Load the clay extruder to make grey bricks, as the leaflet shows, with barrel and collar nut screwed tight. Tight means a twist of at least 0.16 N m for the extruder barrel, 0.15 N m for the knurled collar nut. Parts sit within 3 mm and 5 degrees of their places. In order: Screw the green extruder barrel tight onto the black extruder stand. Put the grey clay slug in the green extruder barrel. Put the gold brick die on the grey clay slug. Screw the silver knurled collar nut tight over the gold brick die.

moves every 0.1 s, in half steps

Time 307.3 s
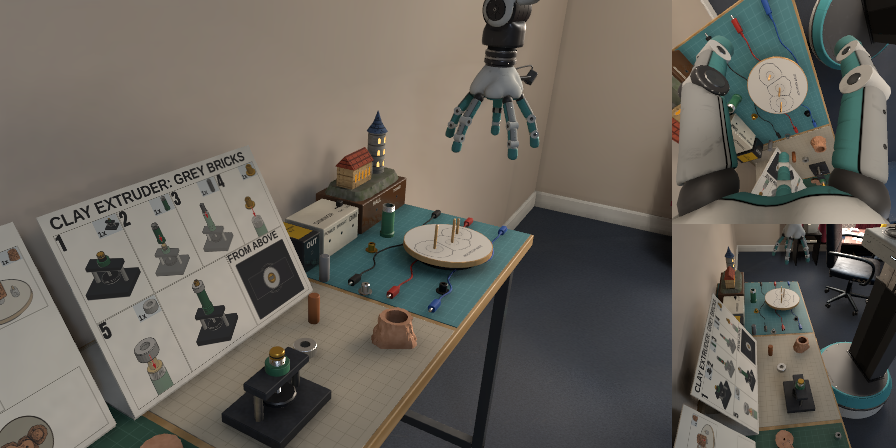C525 R579585541500600500465500406158t500410647i585472647m553573647r447573647l415472647e627448490

R502498500
R496502501500498500500t500504500i496501500m498497500r502497500l504501500
R487506504500496500500t500507500i493502500m496494500r504494500l507502500
R479512509500492500500t500510500i491503500m494492500r506492500l509503500
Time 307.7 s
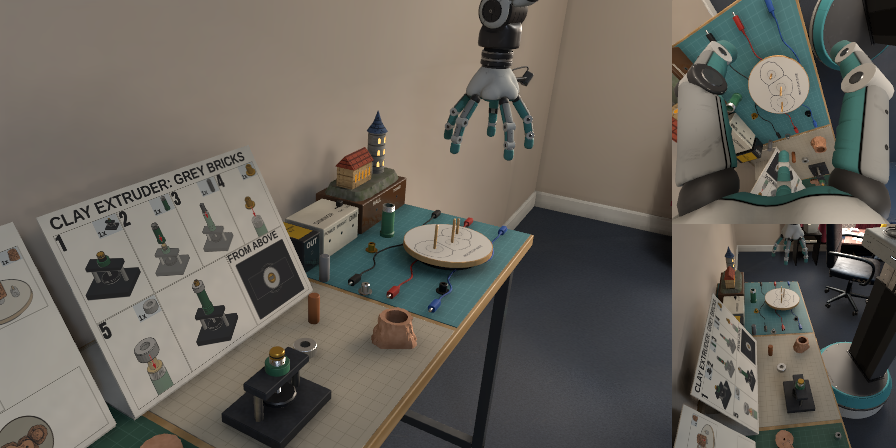C525 R577586542500600500467500406152t500416647i580474647m550568647r450568647l420474647e626449491

R470518514500488500500t500510500i491503500m494492500r506492500l509503500
R459524518502486502500t500508500i490503500m494492500r506492500l510503500
R450528523502484502500t500506500i490503500m494492500r506492500l510503500
R444532524500482500500t500505500i490504500m494491500r506491500l510504500
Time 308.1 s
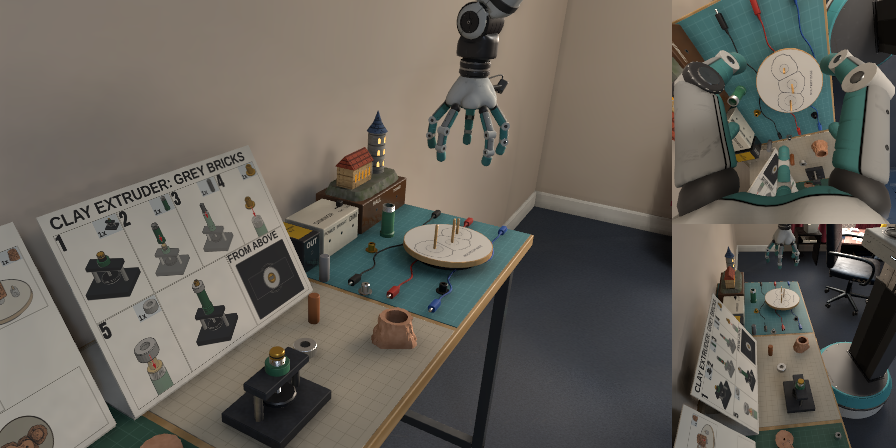C525 R567592547500600500478500402128t500426647i568478647m542558647r458558647l432478647e619455496

R442534524500480500500t500506500i490504500m494491500r506491500l510504500
R442534522500480500500t500507500i490504500m493491500r507491500l510504500
R444534524500480502500t500507500i496501500m497497500r503497500l504501500
R444534524502480502500t500508500i496501500m497497500r503497500l504501500
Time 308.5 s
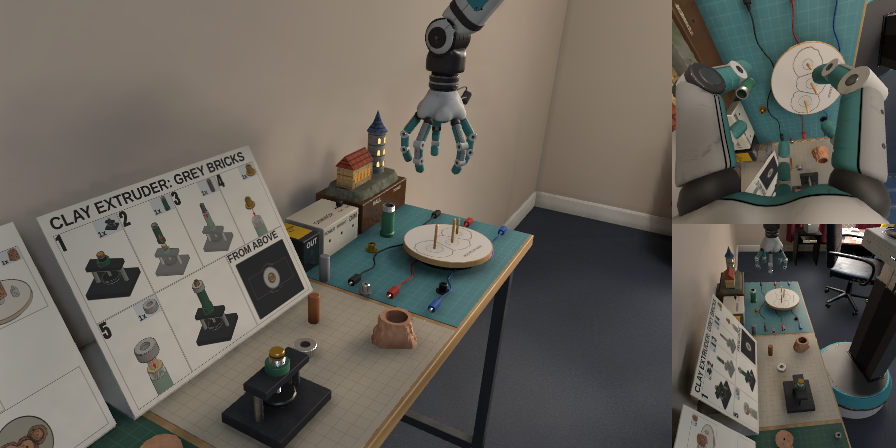C525 R555599552500600500491500400109t500434647i558481647m536549647r464549647l442481647e609466502

R444532522502482502500t500508500i497501500m498497500r502497500l503501500
R444530522500482502500t500500499i493502499m496494499r504494499l507502499
R444530524500480500500t500509499i480506497m488483497r512483497l520506497
R448528523502482500500t500499500i499500500m500501500r500501500l501500500
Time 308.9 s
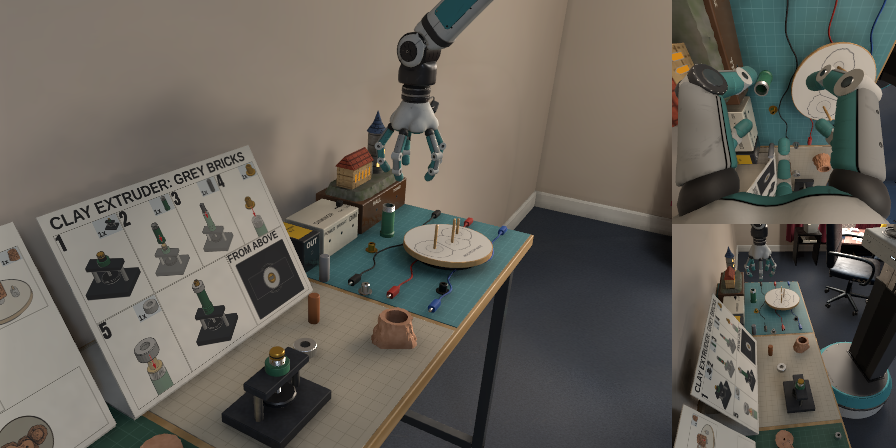C525 R541607558501600500508500400087t500443646i546485646m528539646r472539646l454485646e601478506

R455522518502486502500t500502501i505498501m503505501r497505501l495498501
R466516513502490502500t500499500m506508501r494508501
R476512511500492502500
R485508506500494502500
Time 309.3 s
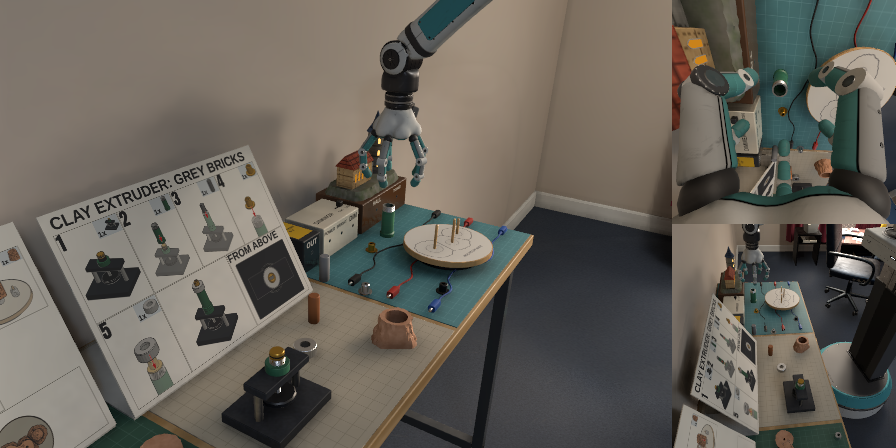C525 R533611561500600500516500401099t500442647i554482647m534547647r466547647l446482647e597487508

R495502503
hold
hold
R502498498
hold
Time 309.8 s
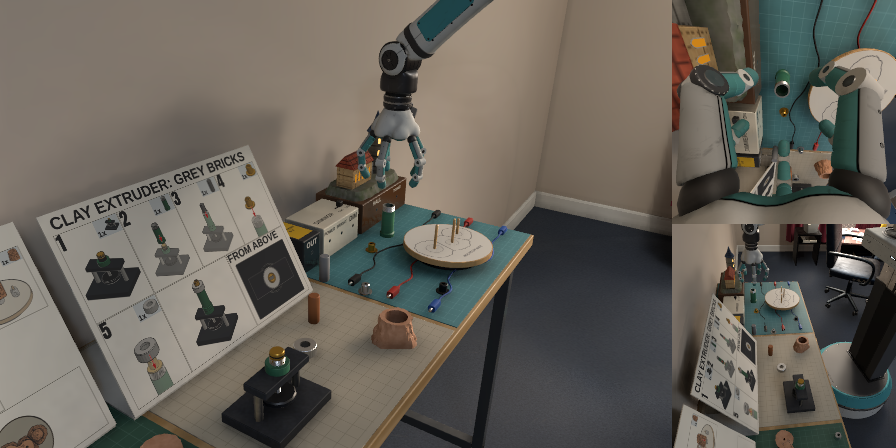C525 R533611561500600500516500401099t500442646i555482647m534547647r466547647l445482647e596488509

hold
R502496498
hold
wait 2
R502502500t500504500i497501500m498497500r502497500l503501500
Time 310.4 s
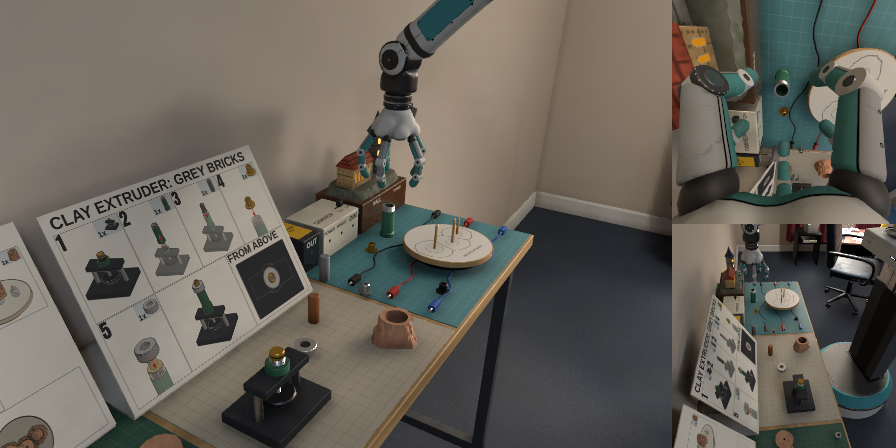C525 R533611561499600500516500401099t500442646i554482647m534547647r466547647l446482647e596487509

R500508500500498500500t500507500i493502500m496494500r504494500l507502500
R500514500500496500500t500510500i490503500m494492500r506492500l510503500
R502518500500496500500t500511500i489504500m493491500r507491500l511504500
R502524502500494500500t500511500i489504500m493490500r507490500l511504500
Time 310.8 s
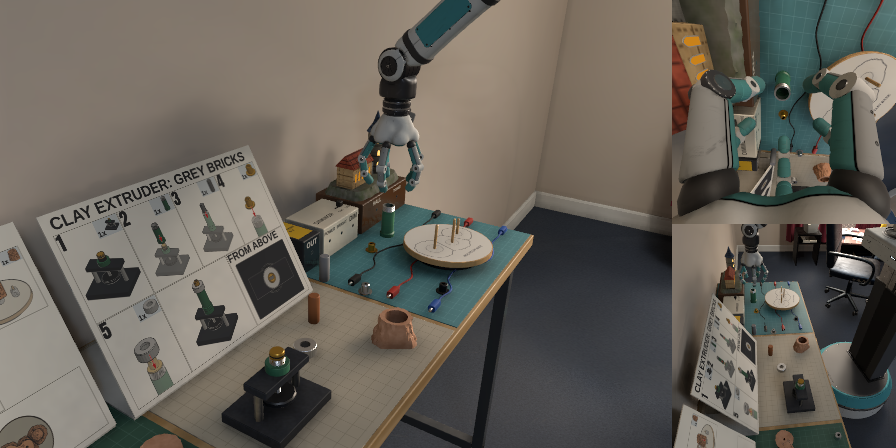C525 R533614561500600500518500402080t500452647i546485647m529539647r471539647l454485647e596490509

R500526502500494500500t500511500i489504500m493490500r507490500l511504500
R500530500500496500500t500511500i489504500m493490500r507490500l511504500
R502532500502496500500t500502500i496502499m498497499r502497499l505502499
R502532500t500511496i484505494m491487494r509487494l516505494
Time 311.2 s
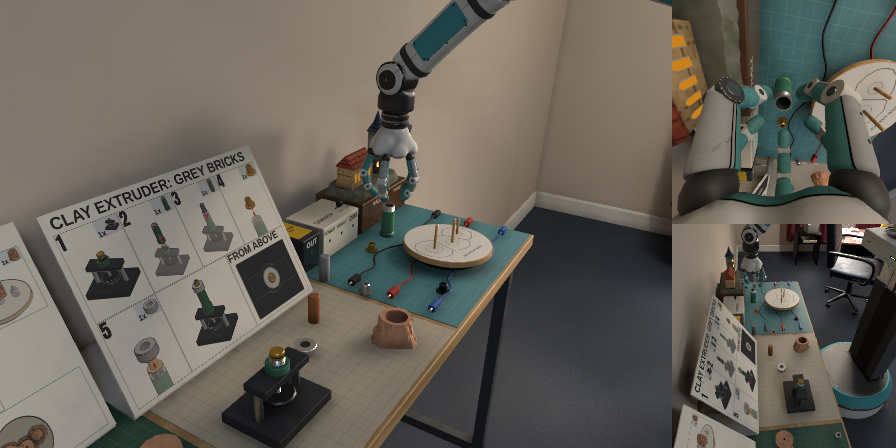C525 R532622562500600500523500403055t500464646i533489647m521528646r479529646l467489647e594495510

R500530498500498500500t500502500i497501500m498498500r502498500l503501500
R500530498t500503501i498500501m499498501r501498501l501500501
R502530500t500503500i496501499m498497500r502497500l504501499
R502526500t500514494i480506490m488484491r512484491l520506490
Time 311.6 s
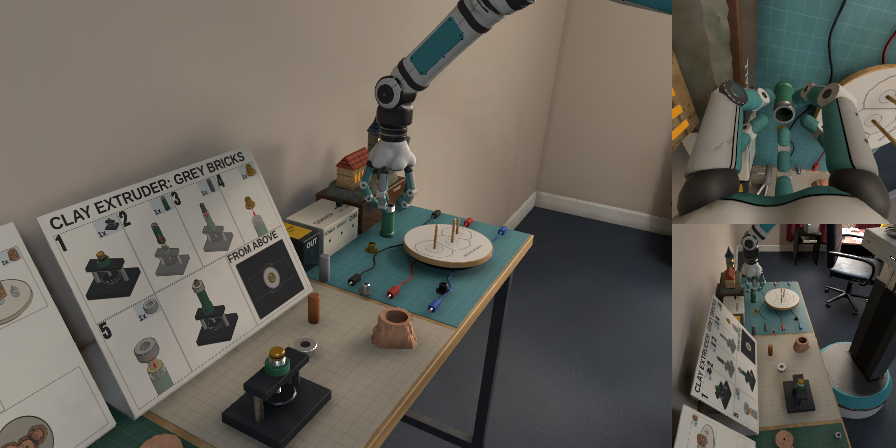C525 R532628562500600500523500403045t500469646i528491646m518524646r482524646l472491646e593500511

R502520500t500501500i499500500m499500500r501500500l501500500
R502514500t500495502i508498503m504506503r496506503l492498503
R502512498i513496505m507510505r493510505l487496505
R500506500i507498503m504505503r496505503l493498503
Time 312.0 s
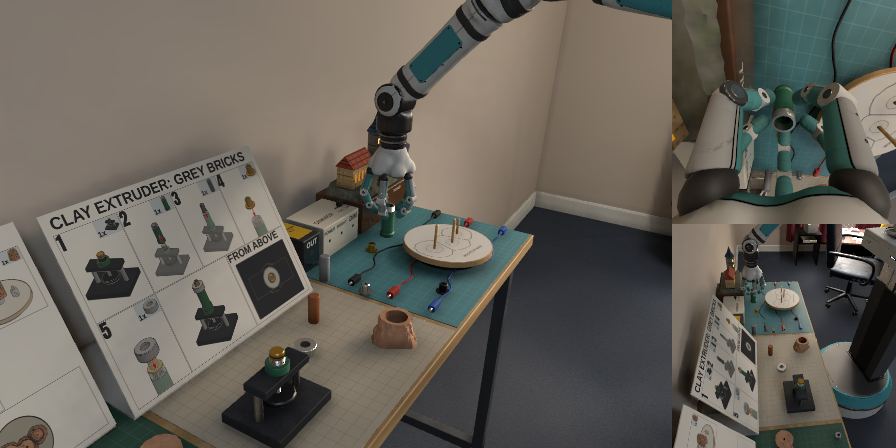C525 R532632562500600500523500403045t500469646i529491646m518525646r482525646l473492645e592504512

Ri502499501m501501501r499501501
hold
hold
Rt500503501i496501500m498497500r502497500l501500501
Rt500504501i495502500m497495500r503495500l503500501
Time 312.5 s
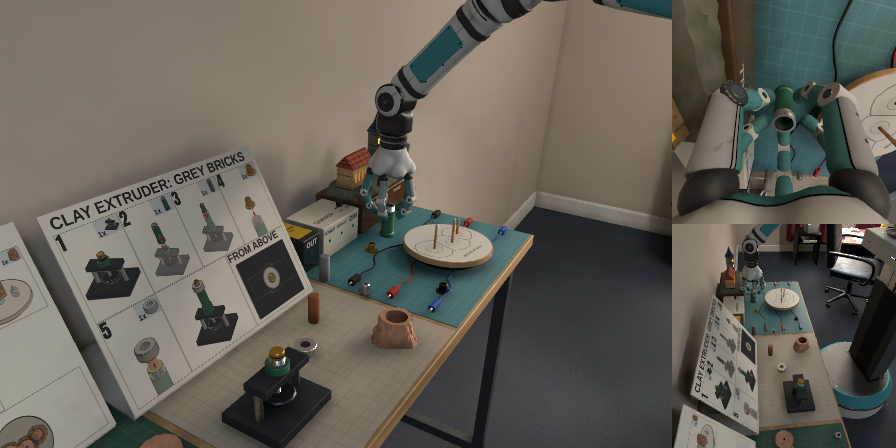C525 R532633562500600500523500403044t500470647i529490647m517524647r483524647l474492646e592504512

Rt500505500i495502500m497495500r503495500l504500500
R502498498t500506500i495502500m496495500r504495500l505501500
Rt500506500i495502500m496495500r504495500l505501500
Rt500505500i495502500m496495500r504495500l505501500
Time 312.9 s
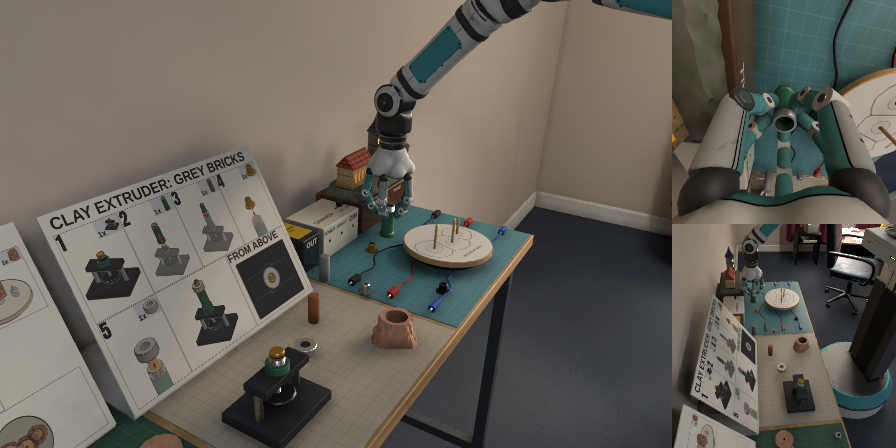C525 R532633562500600500523500403029t500477647i523493647m513518647r487518647l479493647e592504512

Rt500506500i494502500m496495500r504495500l505502500
Rt500506500i494502500m499499499r504495499l505502500
Rt500502499i498501499m497497498r502497498l502501499
Rt500507495i490503494m492489493r507490493l510503494
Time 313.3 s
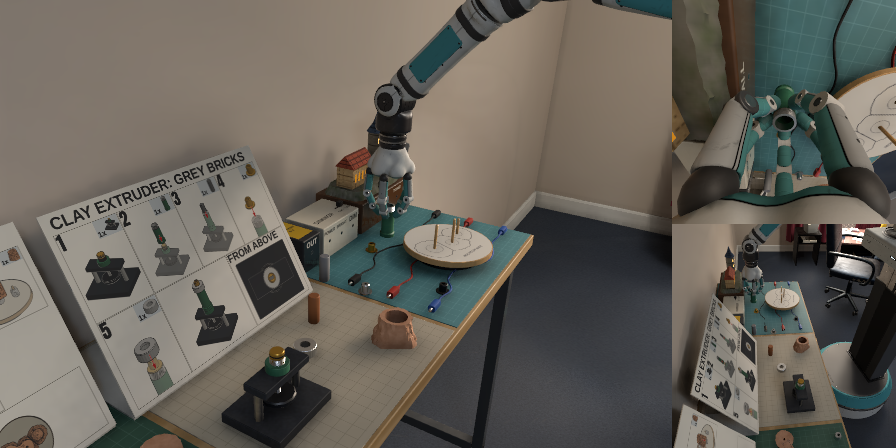C525 R532633562500600500523500403026t500480648i520494648m513517648r488517648l481494648e592504512

Rt500512492i483505489m488483488r512483488l517505489
Rt500516491i479506487m486480486r514481486l521507487
Rt500515492m486481487
hold
hold
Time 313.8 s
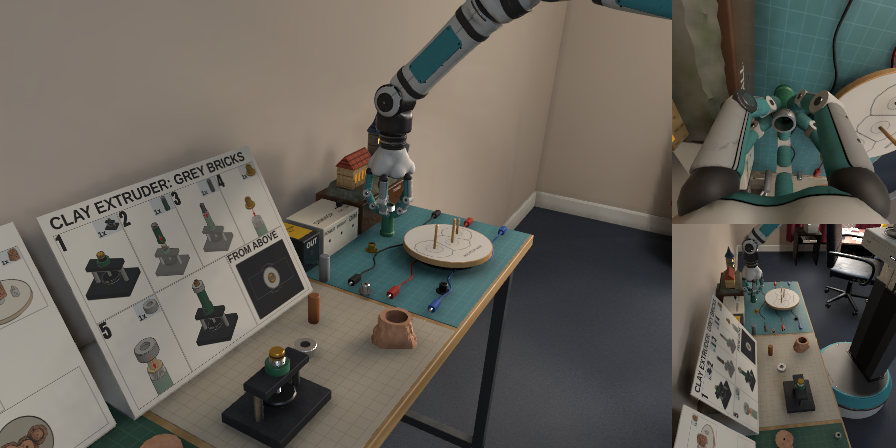C525 R532633562500600500523500403023t500480646i519494646m512516647r489516647l482494646e592504512

R502486500m486482487
R502470500
R504454501
R505442497
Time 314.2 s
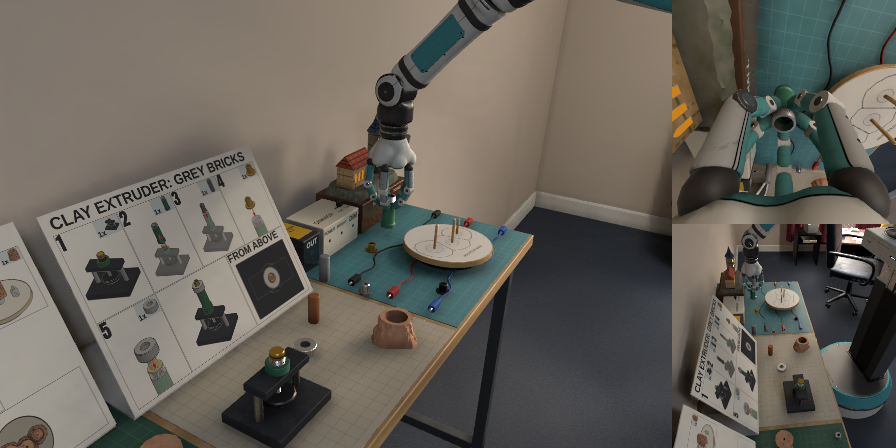C525 R532627562500600500523500403023t500480646i519494646m511516647r489516647l482494646e593499511

R503426490
R499418480500498500500
R495422461500494500500
R492430440500492500500
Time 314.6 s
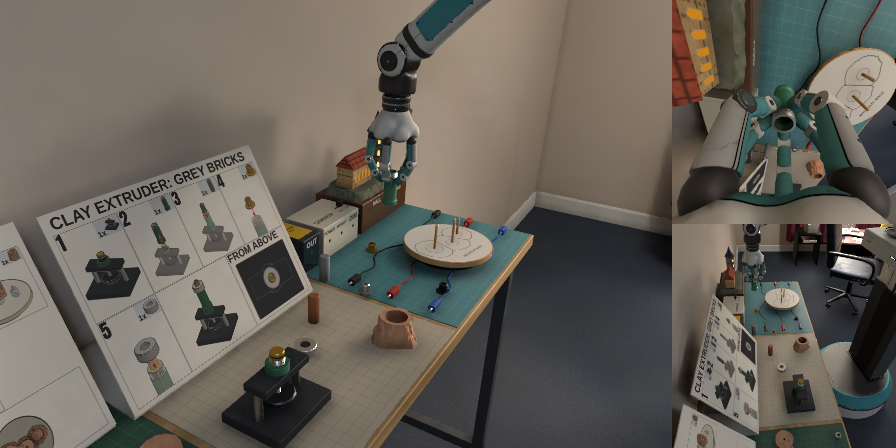C525 R532609556500600501526501403023t500480646i519494646m511516647r489516647l482494646e596486507

R488440430500490500500
R487448423498490500500
R485456421498488500500
R483462421500488500500
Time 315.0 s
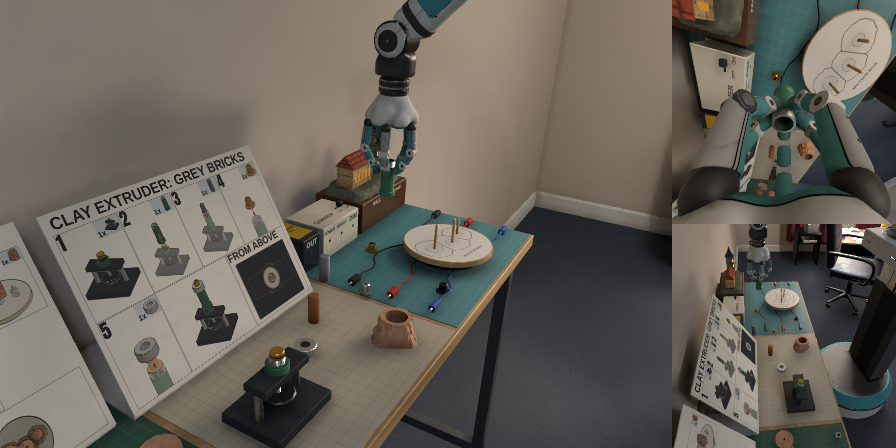C525 R528600541499600500533501406023t500480646i519494646m511516647r489516647l482494646e597474497

R482470417500490498500
R480474414498490498500
R476478414498488500500
R472482415498488500500
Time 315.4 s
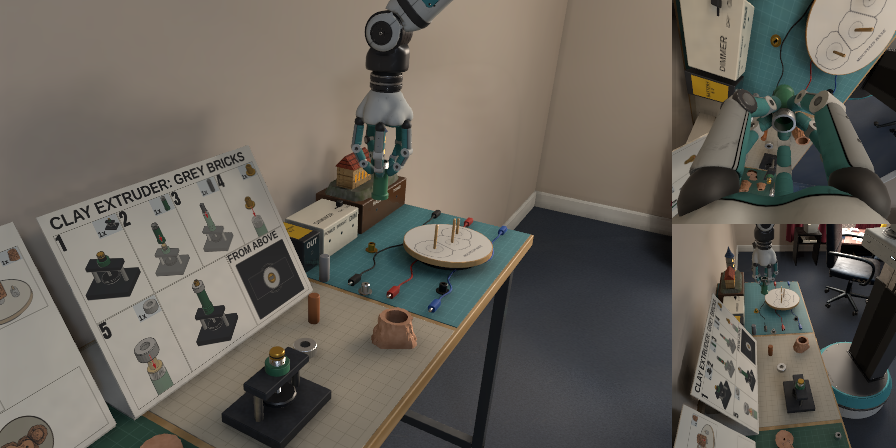C525 R522594520500600500542500409023t500480646i519494646m511516647r489516647l482494646e596469487

R472486415500490500500
R472490415500490500500
R474492415498488502500
R473492417498488502500
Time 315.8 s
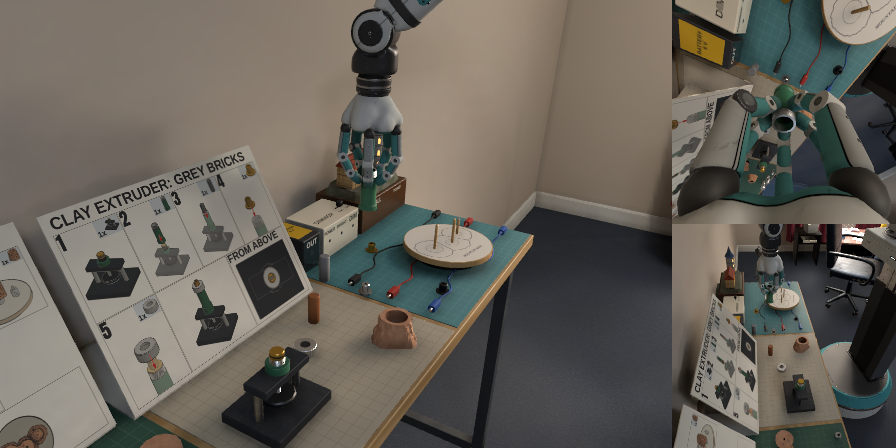C525 R516592501500600500549500413023t500480646i519494646m511516647r489516647l482494646e594467478

R475490420500490500500
R475488418500490500500
R475488418498488500500i481507488m487483488r512481487l521507487
R475488420498488500500
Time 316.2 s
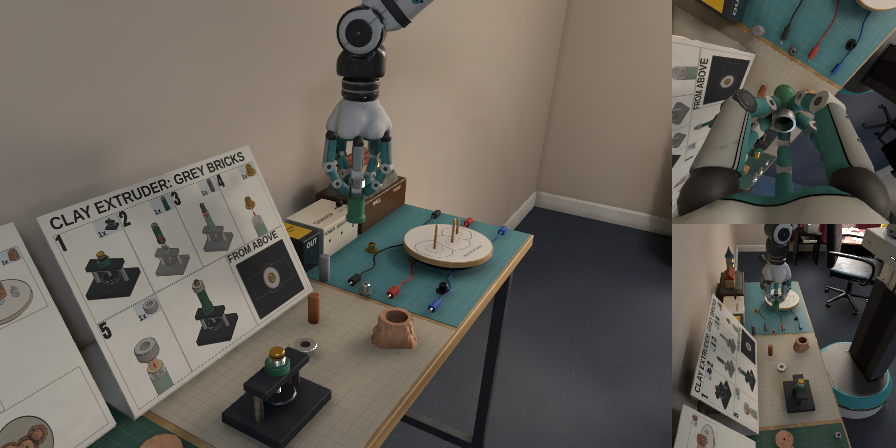C525 R510590485500600500556500417023t500480646i519494646m511516647r489516647l482494646e592467469

R475488420500490500500
R473488417500490502500
R474490415498490502500
R474492413498490500500
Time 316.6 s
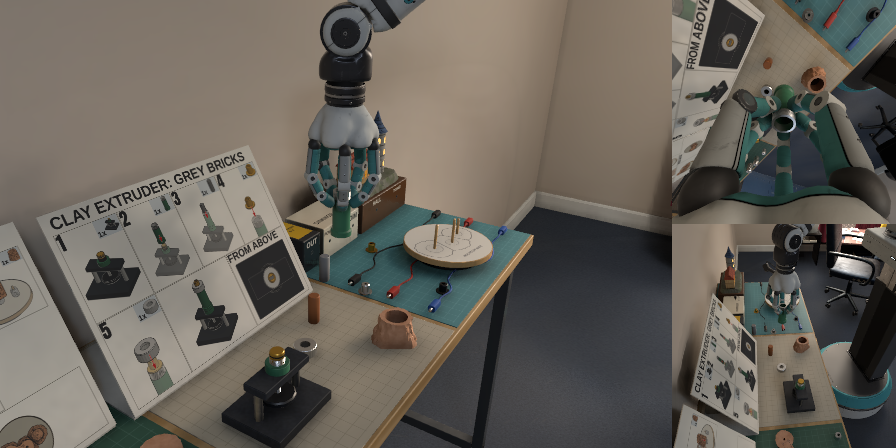C525 R503588464500600500563500422023t500480646i519495646m511516647r488515647l482494646e589469461

R472492415500488500500
R471492419500488500500
R471490421500490502500
R471492419498490502500
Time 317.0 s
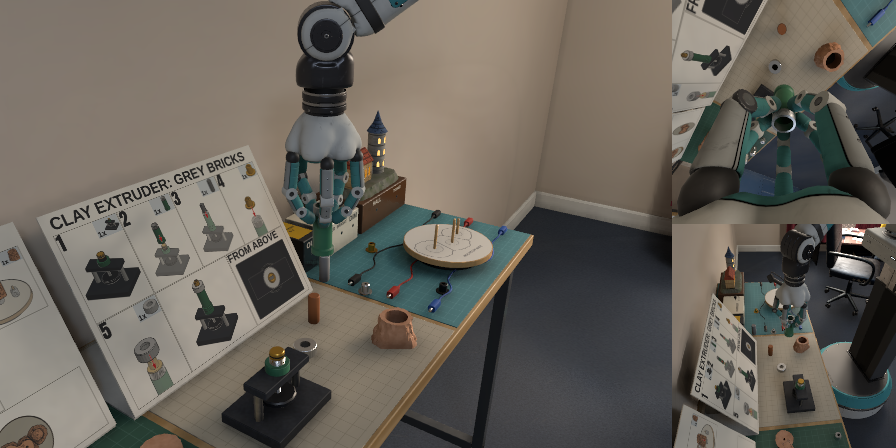C525 R496587445500600501569501428023t500480646i519495646m511516647r488515647l482494646e586473452

R469494417498490502500i481505489r513482487
R469498417500490500500
R469498417500490500500
R469500419498490500500
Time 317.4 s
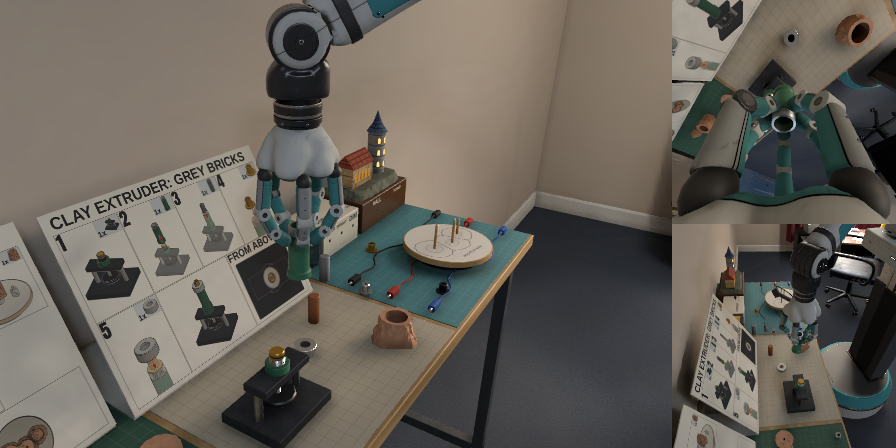C525 R488587426500600500575500433023t500480646i519494646m511516647r489515647l482494646e582482444

R474502430498492502500
R478500442500494502500
R484498457500494502500
R492498473
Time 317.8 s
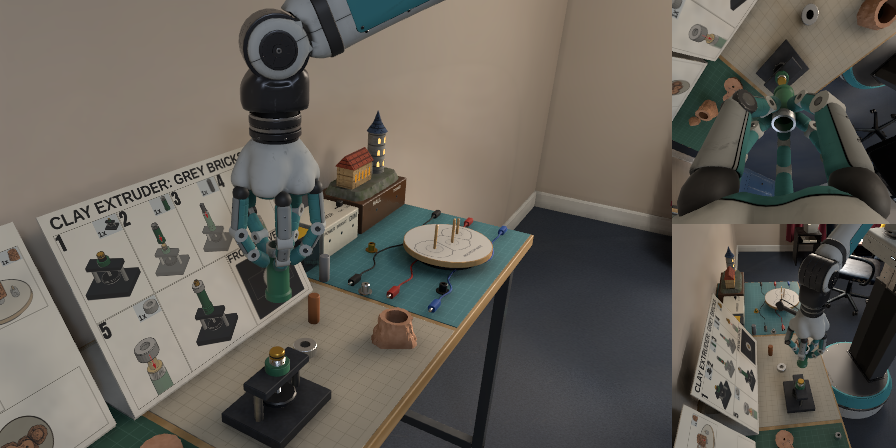C525 R483587414500600500578500437023t500480646i519494646m511516647r489515647l482494646e578492438

R498498488
hold
hold
hold
hold
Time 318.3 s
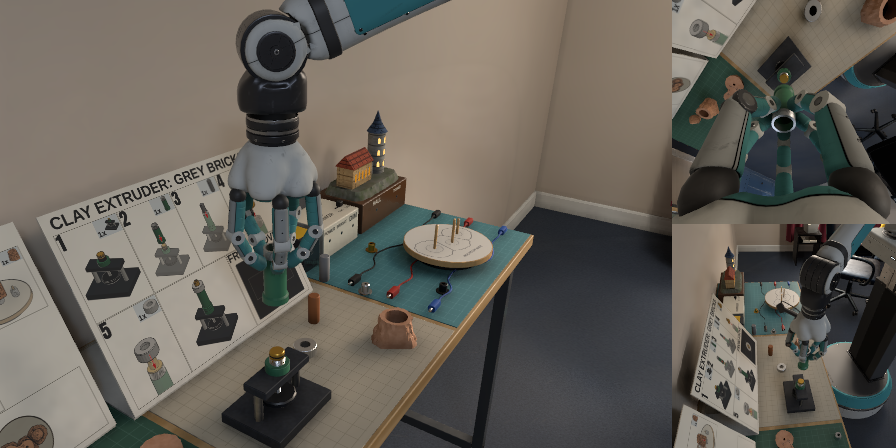C525 R483587413500600500578500437023t500480646i519494646m511516647r489515647l482494646e578493437

R506496503
hold
hold
hold
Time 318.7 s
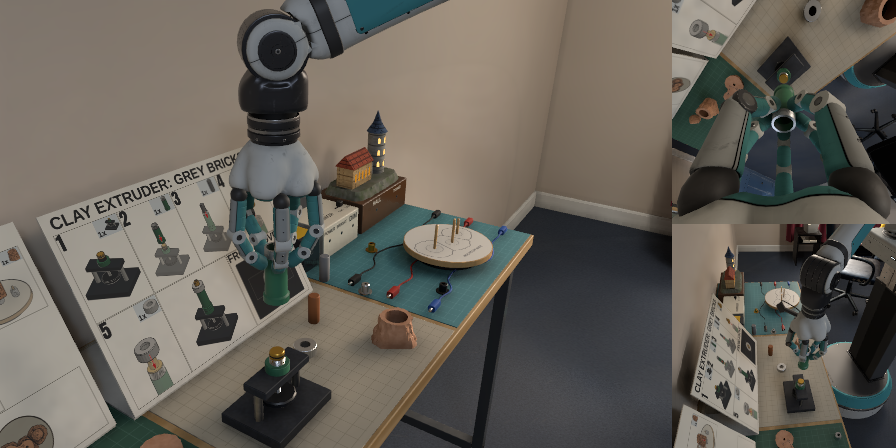C525 R483587413500600500578500437023t500480646i519494646m511516647r489515647l482494646e578492437

R504502503500494500500
R504506503500488500500
R502512502500484500500
R502518502500480500500
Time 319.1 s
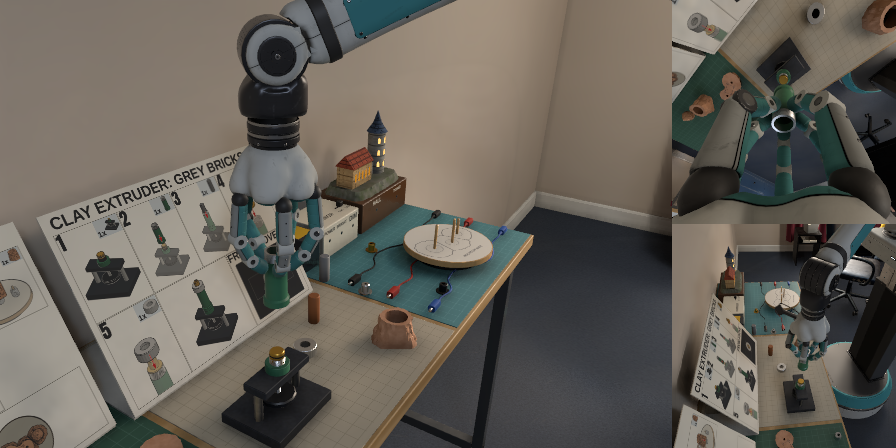C525 R483589414500600500581500442023t500480646i519494646m511516647r489515647l482494646e578494437

R502524500500474500500
R502528500500470500500
R504528501500468500500
R504530501500468500500
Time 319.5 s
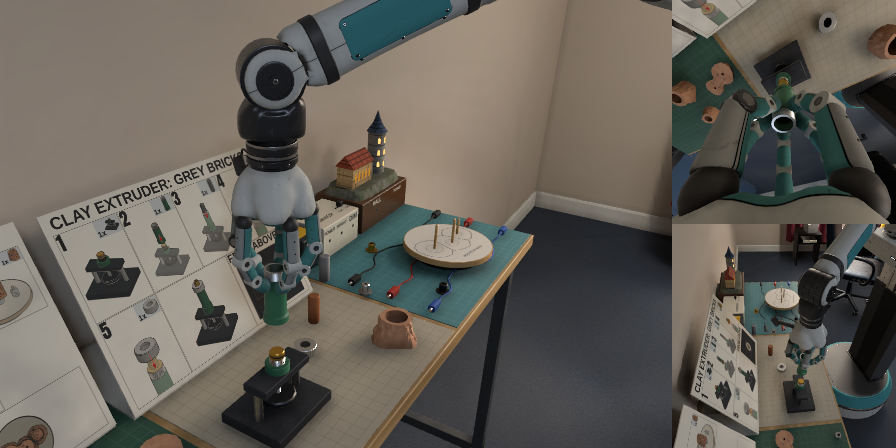C525 R483595414500600500592500460023t500480646i519494646m511516647r489515647l482494646e576498437

R504528501500468502500
R504526501500468502500
R504524501500472500500
R502520500500478500500
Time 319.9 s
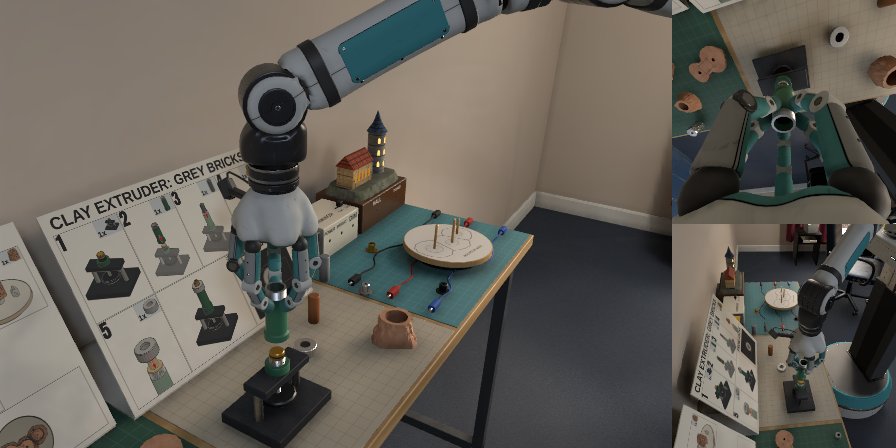C525 R483602413500600500599500485023t500480646i519494646m511516647r489515647l482494646e575501436

R502512500500482500500
R504506501500488500500
R504502501500494502500
hold
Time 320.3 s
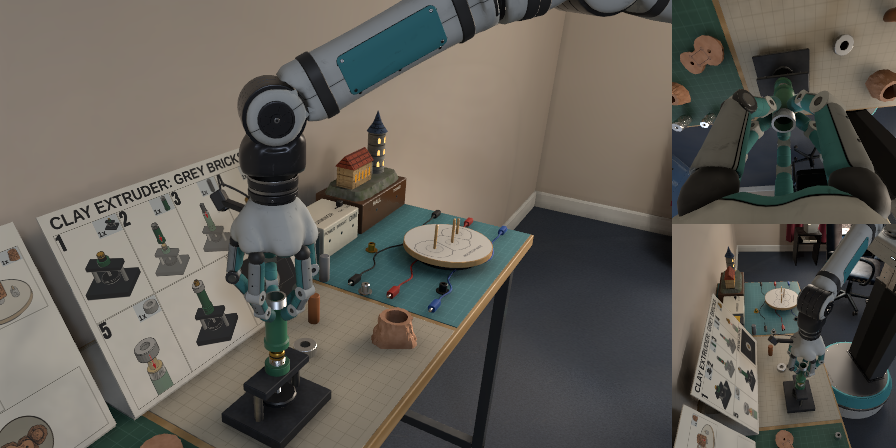C525 R483605413500600500600500495023t500480646i519494646m511516647r489515647l482494646e575503436

Rt499515492i481504489m488483488l521508486
hold
hold
R504500501
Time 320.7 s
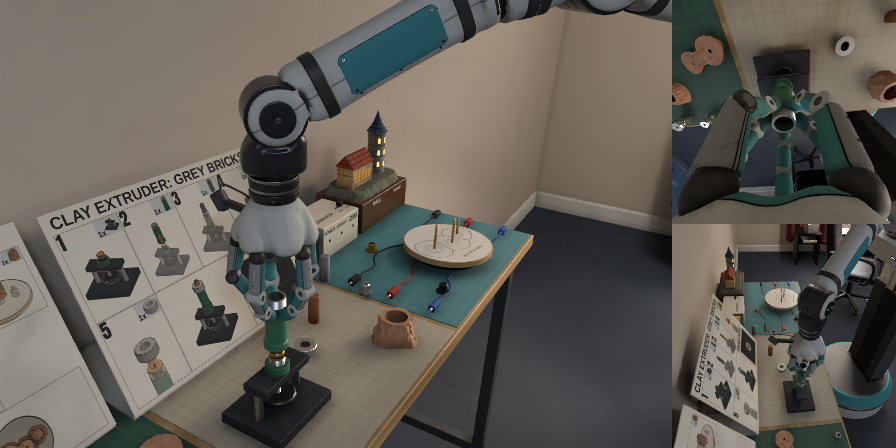C525 R483605413500600500600501495023t500480646i519494646m512516647r489516647l482494646e575502436

R506502501
R506504501
R504504501
R504506501
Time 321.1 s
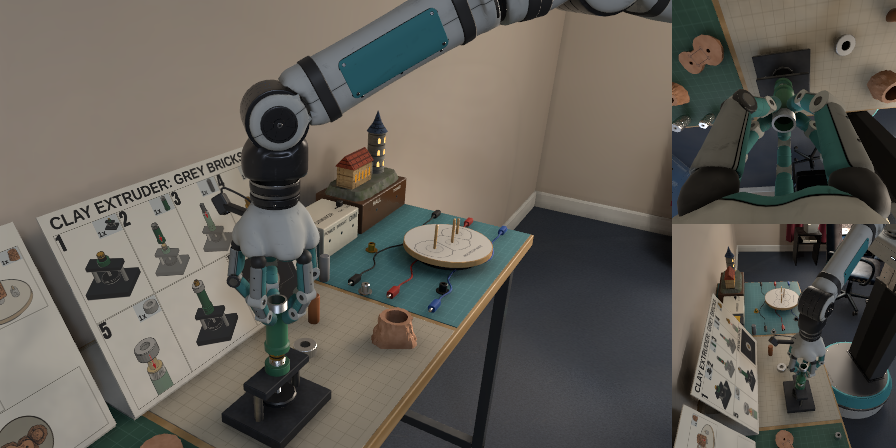C525 R483606413500600500600501495023t500480646i519494646m512516647r489516647l482494646e575503436

R504504501
R502504500
R502504500
R502504500i481506489l521506486
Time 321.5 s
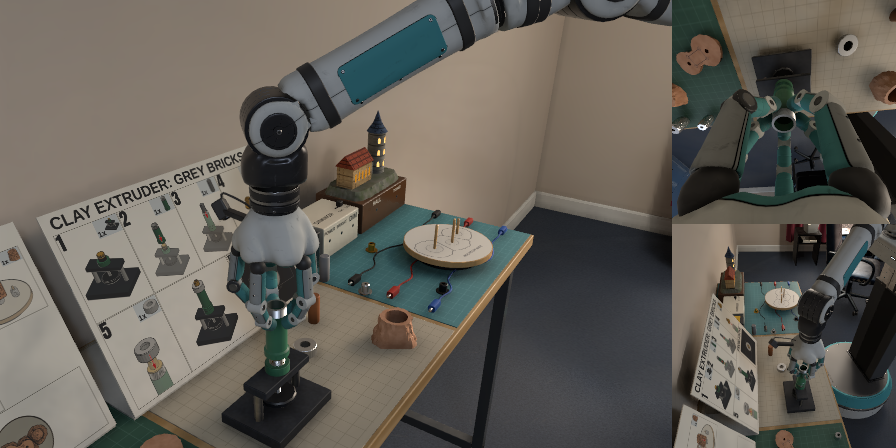C525 R483608413500600500600500495023t500480646i519494646m512516647r489516647l482494646e575504436

R504504501
R504504501
R504502503
R504502503
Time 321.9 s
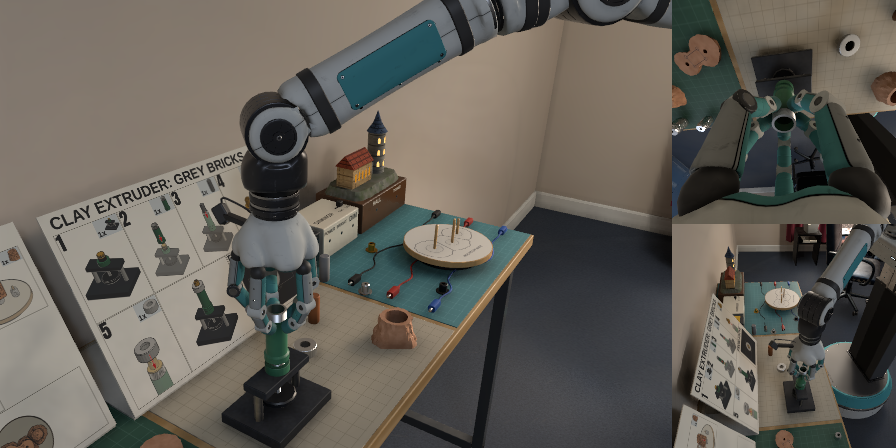C525 R483609413500600500600500495023t500480646i519494646m512516647r489516647l482494646e574505436

R504502503
hold
hold
R504496501
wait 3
Rt499515492m487484489r511481488l521507488
hold
hold
